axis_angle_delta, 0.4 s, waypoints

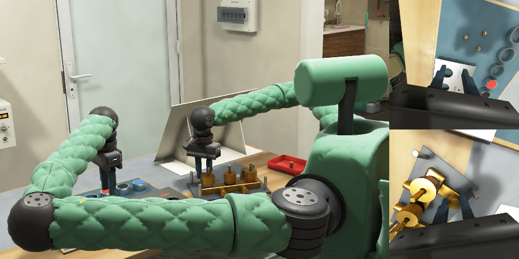R 620 -211 49, 0 0 -100, 99 11 0, 27. L 709 169 123, 0 0 -100, 94 -35 0, 38. Camera -335 1214 737, 55 -79 -29, -83 -56 -3

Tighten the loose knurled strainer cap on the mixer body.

right position: -0.1 0.0 0.0; rotation: 0.00 0.00 -1.00 32.1; gripper: 0.0
left position: 0.0 0.0 -0.1; rotation: -0.01 -0.01 -1.00 0.9
